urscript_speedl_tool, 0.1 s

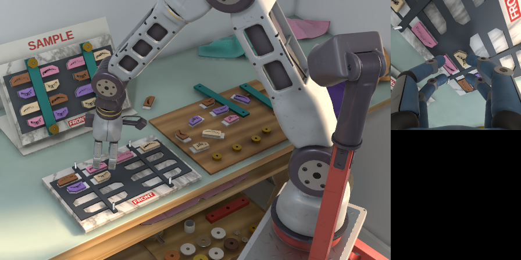R -176 973 1208, -11 99 11, 7 12 -99, 32, tips 18 -24 147, 18 24 147, -18 24 147, -18 -24 147. Base. Camera 1051, 3 59 81, 100 -5 0

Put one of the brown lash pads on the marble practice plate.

speedl(in_tool([0.074, -0.098, -0.009, 0.18, 0.16, 1.93]), a=5)
rq_move(190)
set_thumb([0.000, 0.000, 0.000])
set_index([0.000, 0.000, 0.000])
set_middle([0.000, 0.000, 0.000])
set_ring([0.000, 0.000, 0.000])
set_base([0.000, 0.000, 0.00])
